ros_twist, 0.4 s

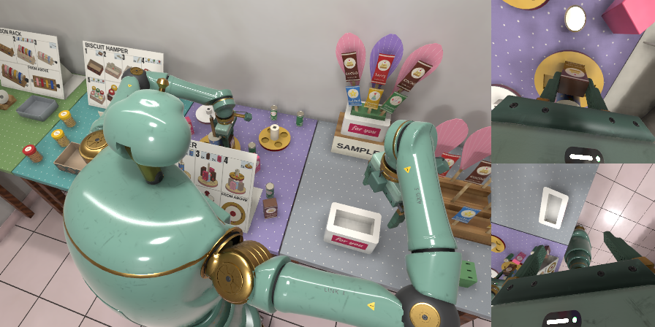R 411 -371 378, 0 0 -100, -58 -82 0, 110. L 500 236 90, 1 1 -100, -91 -40 -1, 45. Base. Camera -59 -420 1049, 42 44 -79, 66 -75 -6

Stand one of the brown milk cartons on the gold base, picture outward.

right_twist: {linear: {x: 0.000, y: 0.000, z: 0.000}, angular: {x: 0.00, y: 0.00, z: 0.00}}
right_gripper: {position: 0.110}
left_twist: {linear: {x: -0.001, y: -0.001, z: -0.012}, angular: {x: 0.00, y: 0.00, z: 0.00}}
left_gripper: {position: 0.035}
cmd_vel: {linear: {x: 0.000, y: 0.000}, angular: {z: 0.000}}
